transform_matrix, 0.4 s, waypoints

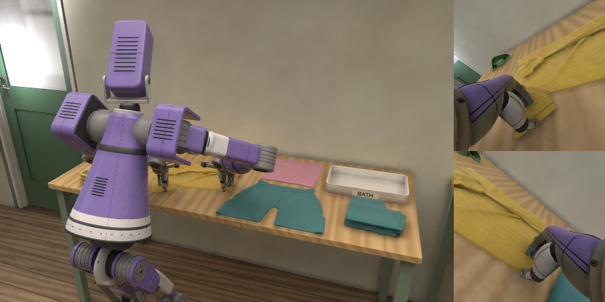R 485 -180 16, 4 1 -100, 99 14 4, 30, tips 15 24 125, 21 70 125, 4 69 126, -12 70 121. L 390 82 16, 3 2 -100, -88 -47 -3, 34, tips 15 -22 124, 21 -71 125, 4 -71 125, -12 -73 122. Base. Camera -992 -779 879, 85 34 -39, 36 -93 -1
right matrix: -0.140 0.989 0.039 0.485 0.990 0.140 0.008 -0.180 0.002 0.040 -0.999 0.016; gripper: 0.030; thumb: 0.015 0.024 0.125; index: 0.021 0.070 0.125; middle: 0.004 0.069 0.126; ring: -0.012 0.070 0.121
left matrix: 0.467 -0.884 0.028 0.390 -0.884 -0.466 0.016 0.082 0.000 -0.032 -0.999 0.016; gripper: 0.034; thumb: 0.015 -0.022 0.124; index: 0.021 -0.071 0.125; middle: 0.004 -0.071 0.125; ring: -0.012 -0.073 0.122
base: 0.000 0.000 0.000

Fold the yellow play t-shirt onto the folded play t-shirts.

right matrix: -0.140 0.989 0.039 0.487 0.990 0.140 0.007 -0.179 0.002 0.040 -0.999 0.012; gripper: 0.003; thumb: 0.017 0.044 0.119; index: 0.021 0.059 0.123; middle: 0.004 0.063 0.123; ring: -0.012 0.064 0.121
left matrix: 0.467 -0.884 0.029 0.393 -0.884 -0.466 0.018 0.084 -0.002 -0.034 -0.999 0.014; gripper: 0.008; thumb: 0.017 -0.041 0.120; index: 0.021 -0.061 0.123; middle: 0.004 -0.066 0.124; ring: -0.012 -0.067 0.122
